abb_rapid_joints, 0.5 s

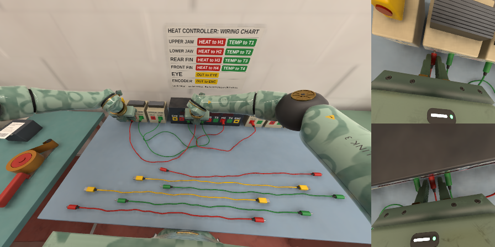R joints 92 6 -113 68 -130 67 -124, 613 -22 49, 44 1 -90, 1 -100 0, 23. L joints 101 45 -124 83 -114 48 -145, 606 328 51, 41 -1 -91, 0 -100 1, 12. Torso joints 350. Base. Camera 141 5 536, 68 4 -73, 6 -100 0
T_ROB_R: MoveAbsJ [92.1,5.7,-112.5,67.8,-130.5,67.0,-124.0], vmax, fine, tool0;
T_ROB_R: g_MoveTo 23.1;
T_ROB_L: MoveAbsJ [100.8,45.4,-124.1,82.7,-114.4,47.5,-145.1], vmax, fine, tool0;
T_ROB_L: g_MoveTo 12.2;
Set_torso [350.0];
Set_base [0.0,0.0,0.0];

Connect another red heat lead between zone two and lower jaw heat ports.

T_ROB_R: MoveAbsJ [91.9,5.5,-112.4,67.1,-130.2,66.9,-124.4], vmax, fine, tool0;
T_ROB_L: MoveAbsJ [99.6,43.6,-123.1,78.5,-112.4,46.6,-147.3], vmax, fine, tool0;
T_ROB_L: g_MoveTo 0.1;
Set_base [-0.2,0.0,0.0];
